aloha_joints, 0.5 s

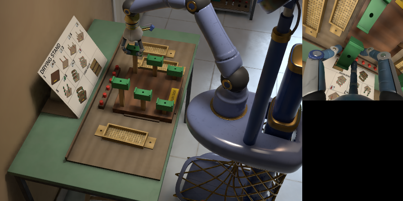R joints 23 33 12 87 -12 60 -104, 556 -140 193, 0 -6 -100, -13 99 -6, 45, tips 0 -38 147, 21 17 144, -21 17 144. Torso joints 528. Base. Camera -33 1188 1420, 24 -63 -74, -93 -36 0
[0.396, 0.580, 0.216, 1.516, -0.207, 1.053, -1.810, 0.32, 0.000, -0.038, 0.147, 0.021, 0.017, 0.144, -0.021, 0.017, 0.144, 0.528, 0.000, 0.000, 0.000]

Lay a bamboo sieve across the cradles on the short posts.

[0.401, 0.556, 0.222, 1.487, -0.199, 1.105, -1.821, 0.42, 0.000, -0.039, 0.147, 0.032, 0.019, 0.146, -0.033, 0.020, 0.146, 0.528, 0.000, 0.000, 0.000]
